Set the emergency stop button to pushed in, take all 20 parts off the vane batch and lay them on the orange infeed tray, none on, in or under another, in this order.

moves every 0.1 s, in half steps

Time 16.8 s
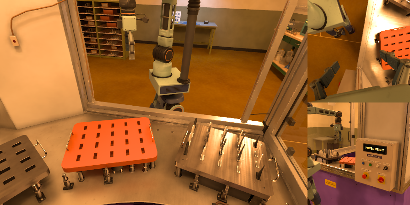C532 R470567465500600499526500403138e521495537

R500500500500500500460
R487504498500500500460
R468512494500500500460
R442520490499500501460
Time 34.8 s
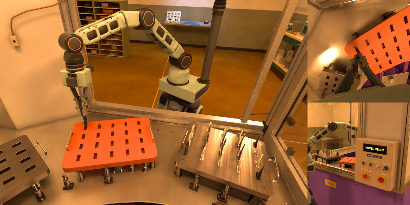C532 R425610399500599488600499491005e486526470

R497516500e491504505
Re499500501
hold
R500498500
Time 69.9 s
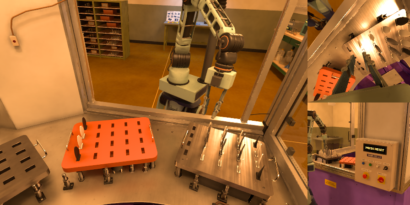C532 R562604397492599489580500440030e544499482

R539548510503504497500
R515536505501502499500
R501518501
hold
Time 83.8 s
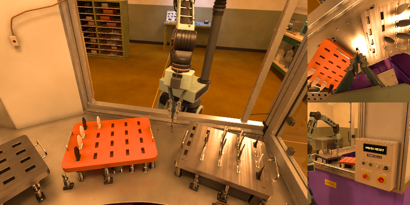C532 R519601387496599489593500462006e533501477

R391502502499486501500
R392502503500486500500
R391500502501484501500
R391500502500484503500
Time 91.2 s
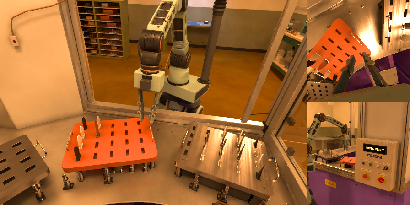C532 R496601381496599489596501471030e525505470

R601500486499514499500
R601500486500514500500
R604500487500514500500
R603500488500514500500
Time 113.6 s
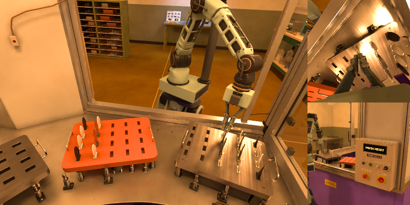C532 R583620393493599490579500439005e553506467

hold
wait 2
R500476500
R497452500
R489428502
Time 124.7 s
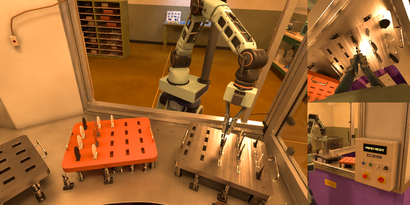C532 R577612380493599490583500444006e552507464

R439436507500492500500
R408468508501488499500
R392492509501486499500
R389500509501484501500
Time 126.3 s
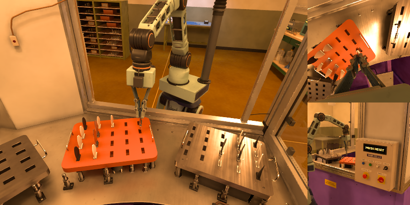C532 R489602388498599489599500483006e522505473

R392504512500486500500
R395512509500486500500
R405528508499488501500
R423540508500490503500
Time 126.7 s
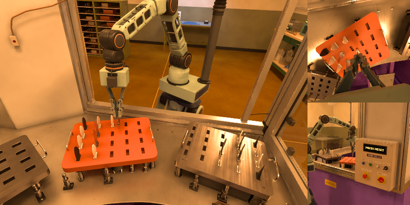C532 R463605390500599488600499495006e510510469

R455540503500494503500
R482532501
R497518500
hold
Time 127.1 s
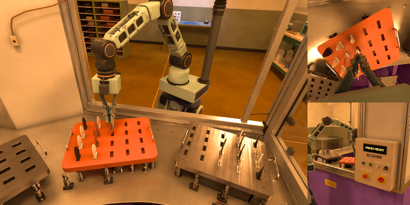C532 R456612391499599488600500498006e506514467

R501500501500500500500
hold
hold
R501500499
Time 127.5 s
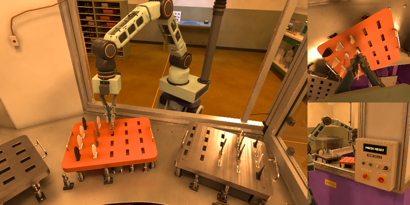C532 R457612391499599488600500498006e506514467

R503502500
R503506500
R501508501
R501510501
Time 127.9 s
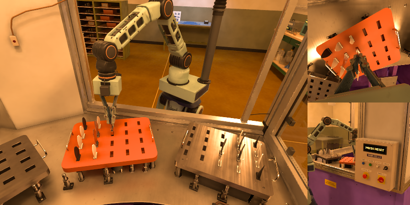C532 R457613391499599488600500498006e506514467

R500512500
R500512500
R500512500
R500510500
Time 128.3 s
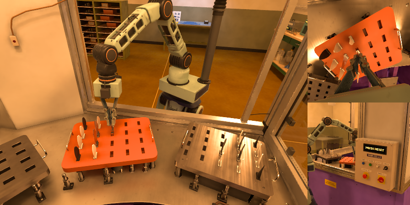C532 R457616391499599488600500498006e505514466

R500510500
R500510500
R500510500
R500508500
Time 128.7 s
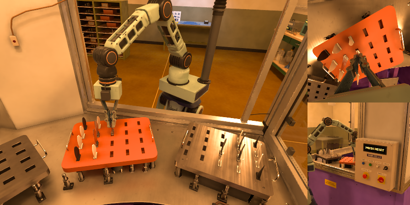C532 R457618391499599488600500498006e505515466

R500506500500500500524
R500504500
hold
hold
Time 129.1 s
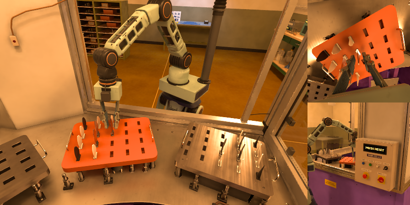C532 R457619391499599488600500498029e505515465

hold
hold
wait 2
R500478500
R503454500
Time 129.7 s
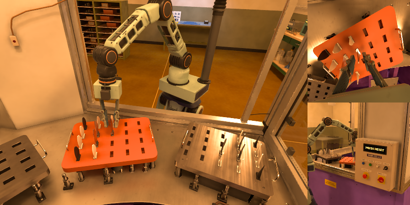C532 R457616391499599488600500498030e505515466

R510430499500502500500
R526422496500504500500
R557440489500508500500
R586466481500512500500
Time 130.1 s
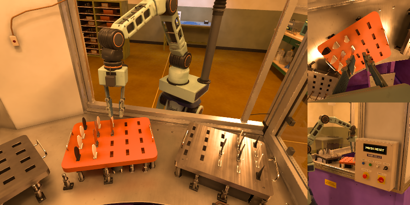C532 R464603390499599488600500494030e511510469

R597488479501514499500
R602498478501514499500
R603502479500514500500
R603500479500514500500
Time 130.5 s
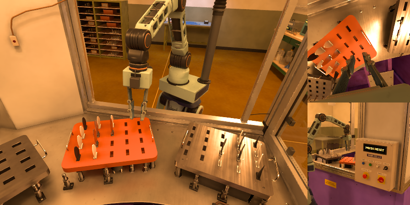C532 R489601385497599488598501482030e521506471

R601500481501514499500
R600500479499514499500
R603500479499514499500
R603500479500514500500
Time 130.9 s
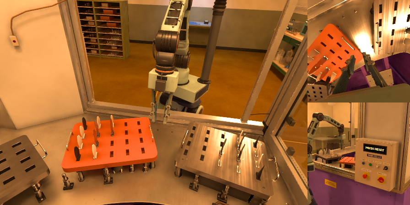C532 R511601380496599488596500472030e529504471

R604502478500516500500
R602500478501516499500
R602500478501514499500
R602500478499514499500
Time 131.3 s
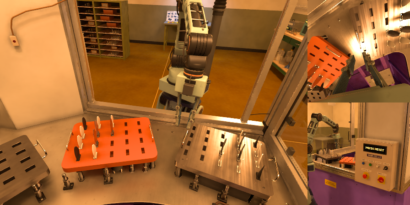C532 R534601375495599489592500461030e537505467

R603500479499514499500
R601500481500514500500
R602500478500514500500
R600504479500514500500
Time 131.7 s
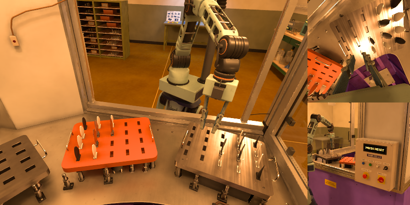C532 R557601371494599490587501450030e545508462

R593508480499512499500
R582514483499510499500
R554520488499508499500
R527522494
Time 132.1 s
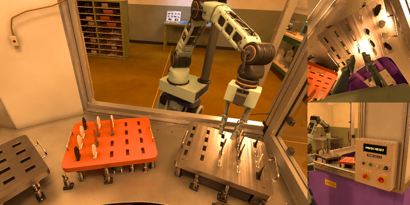C532 R572605368493599490583500444030e552512456

R509512498
hold
R500500500500500500500
hold
R497504500
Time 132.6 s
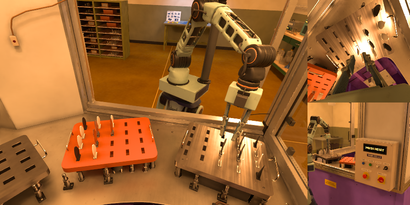C532 R573606368493599490583500444030e553513456

R497516500
R497534500
R499548499
R499554499
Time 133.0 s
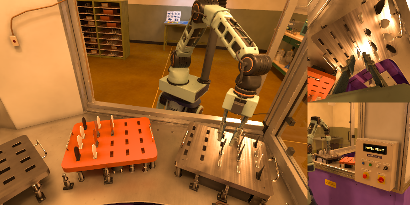C532 R572614367493599490583500444030e553514454

R500544500
R500528500
R501512501
hold
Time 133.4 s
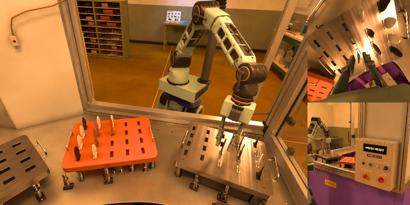C532 R572620367493599490583500444030e553516452

hold
R500500500500500500470
hold
hold
hold
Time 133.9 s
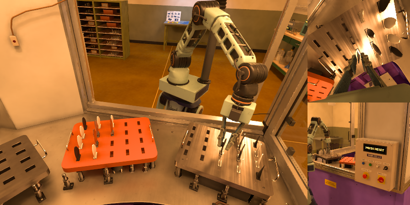C532 R572620368493599490583500444012e553516452

hold
hold
hold
hold
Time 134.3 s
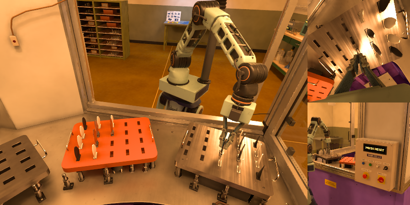C532 R572620367493599490583500444006e553516452

hold
hold
R500478500
R499454501
R491428502
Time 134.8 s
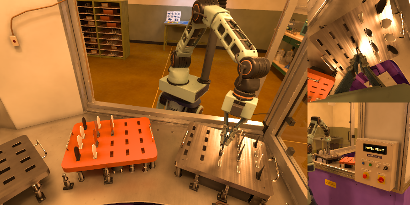C532 R572613368493599490583500444006e553514454

R477418502500498500500
R447436505500492500500
R418464507500488500500
R399486508500486500500
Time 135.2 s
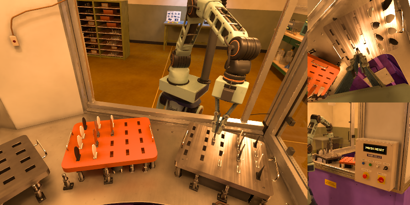C532 R558601369494599489587500450006e547510459

R396496508500484500500
R395502509501484501500
R396500508501486501500
R396502508501486501500
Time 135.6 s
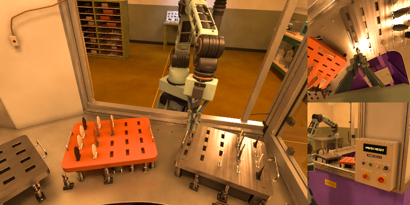C532 R538601370495599489591500459006e538507463

R398500509500486500500
R395500509500484500500
R395500509500484500500
R398502509501486501500
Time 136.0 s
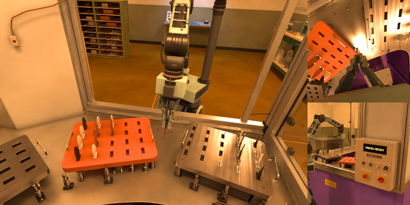C532 R512601372497599489596500472006e530507464

R398500509501486501500
R396500508500484500500
R396502508499484501500
R396502508499486501500
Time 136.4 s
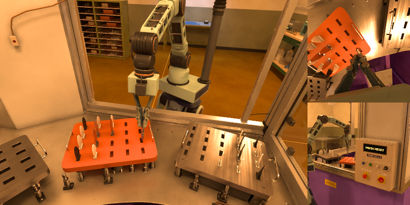C532 R489602374498599488599500483006e521510463

R396500508500486500500
R396506508500484500500
R399514508499484501500
R415528507499488501500
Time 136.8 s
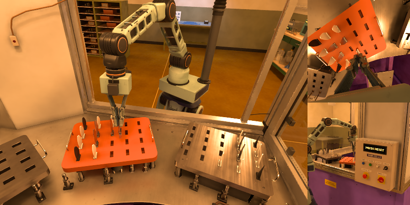C532 R467604376500599488600500495006e509516461

R432540505500492503500
R460540501500494503500
R484532501
R499514501
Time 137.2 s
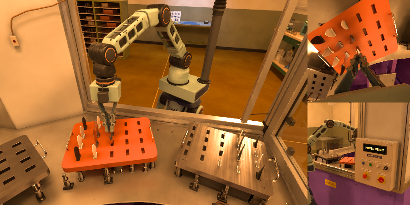C532 R459612377499599488600500498006e503521459

hold
hold
R500500500
R500500500501500499500
R501502501
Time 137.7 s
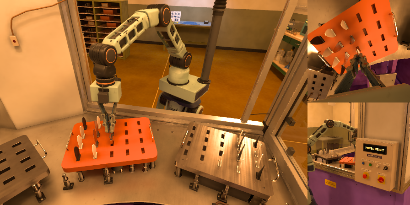C532 R459612377499599488600500498006e503521459

hold
R501506501
R500508500
R500512500
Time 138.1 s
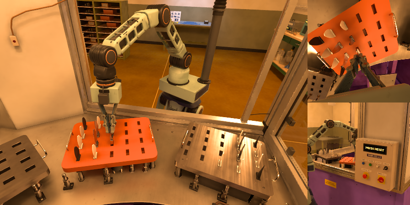C532 R459613377500599488600500498006e503521458

R500510500
R500510500
R500510500
R500512500
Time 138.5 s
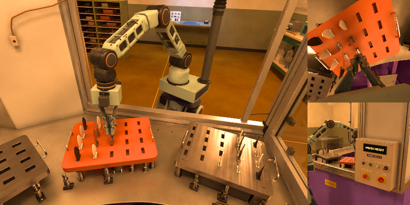C532 R459616377500599488600500498006e503522458

R500512500
R500512500
R500510500
R500508500
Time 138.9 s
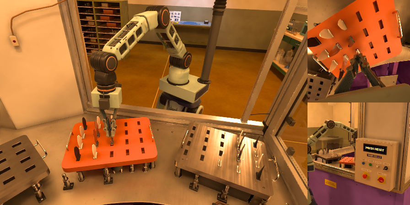C532 R459618377500599488600500498006e502522457

R500506500500500500524
R500506500
hold
hold
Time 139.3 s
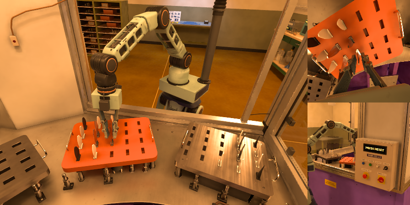C532 R459620377500599488600500498026e502523457

hold
hold
R500476500
R503452500
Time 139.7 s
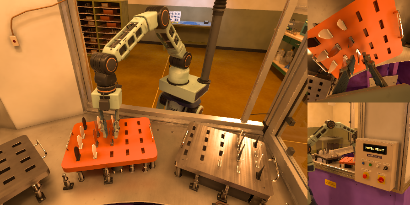C532 R459618377500599489600500498030e502522458

R514428498500502500500
R530420494500506500500
R561442487500512500500
R589476482500516500500
